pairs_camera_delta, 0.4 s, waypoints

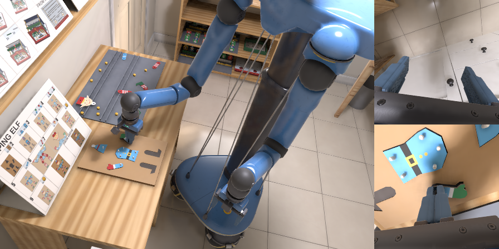R -246 62 1372, -13 66 74, -91 -38 18, 4. L 145 328 1182, -15 68 72, 77 54 -35, 94. Base. Camera 1120, 13 -66 -74

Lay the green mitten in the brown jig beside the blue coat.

R: position x=-2 y=+6 z=+4 grip=-4 | base forward=+0 left=+0 turn_left=+0.0
